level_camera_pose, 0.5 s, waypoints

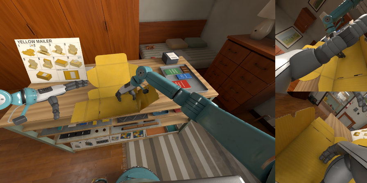R -71 496 380, -1 100 0, -100 -1 -6, 74, tips 15 1 124, 21 89 125, 4 90 125. L -317 383 289, 24 94 25, -64 35 -68, 96, tips 122 0 32, 27 -144 97, 4 -153 102. Base. Head -4 48. Camera 1333, 0 74 67, 100 0 0
R482624345499600500400499494074t500500500i500500500m500500500 L421596322524594525436535432096t500500500i500500500m500500500 B500500500 E500500

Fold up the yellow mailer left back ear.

R483627345498600499400498494058t500505500i500499500m500500501 L409602320517597519434526430096i500499499
